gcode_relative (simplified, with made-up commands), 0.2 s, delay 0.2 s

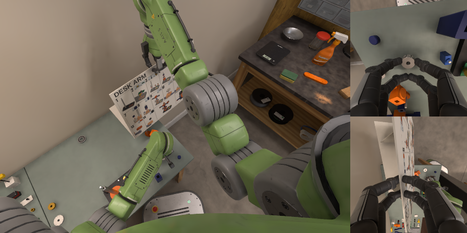R 582 -41 385, 0 1 -100, -85 -53 0, 0, tips 18 -19 143, 18 -7 139, -18 -6 140, -18 -18 143. L 356 9 32, 13 5 -99, -40 92 -1, 23, tips 18 18 146, 18 -21 146, -18 -6 141, -18 6 141. Base. Camera 99 -12 862, 48 -9 -87, -19 -98 0

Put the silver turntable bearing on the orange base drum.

T2 G91 G1 X0.0 Y0.4 Z-4.3 A0.6 B-0.2 C0.0 S8.4
